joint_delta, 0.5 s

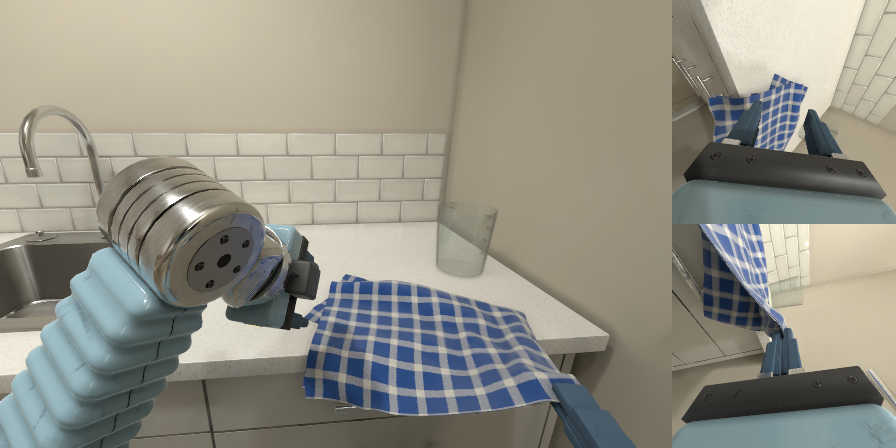R joints -7 50 90 121 36 -43 9, 229 292 952, 21 97 9, -2 -8 100, 3. L joints 8 -67 11 98 -56 104 -63, -36 433 1005, 27 72 -63, 22 59 77, 60. Torso joints 251. Camera -21 94 1201, 9 95 -29, 100 -9 0

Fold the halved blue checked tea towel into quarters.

R500499500500501501499497 L605667325324621493355493
